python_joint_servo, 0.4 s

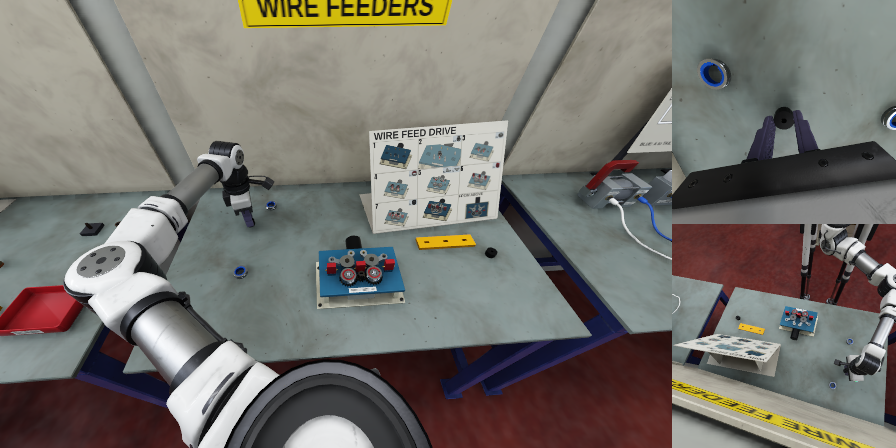R joints -58 89 93 74 90 87 59, 816 227 37, 1 1 -100, -97 -26 -1, 26. Torso joints 606. Base. Head -4 47. Camera 250 -5 597, 68 -5 -73, -7 -100 0
arm.servo_j([-1.017, 1.560, 1.625, 1.289, 1.575, 1.512, 1.034])
arm.gripper.move(0.026)
torso.move(0.606)
base.move(0.000, 0.000, 0.000)
head.move(-0.068, 0.815)

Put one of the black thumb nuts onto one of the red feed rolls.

arm.servo_j([-1.103, 1.641, 1.569, 1.564, 1.504, 1.567, 0.258])
arm.gripper.move(0.000)
